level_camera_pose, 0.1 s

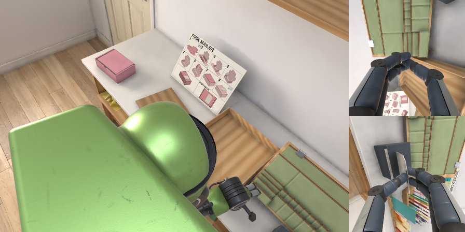R 402 925 89, 57 62 55, 44 -79 43, 0, tips 0 -5 144, 12 7 146, -12 7 146. L 332 884 313, 74 56 38, -49 83 -25, 0, tips 0 -1 142, 12 -1 144, -12 0 145. Base. Camera 1089, 3 80 60, 100 -4 0
R600731272557562555544421543000t500500500i500500500m500500500 L583721328574556538451583475000t500500500i500500500m500500500 B500500500

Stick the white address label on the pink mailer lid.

R599723270557562555544421543000t500510495i500488494m500489495 Lt500480487i500517490m500518490
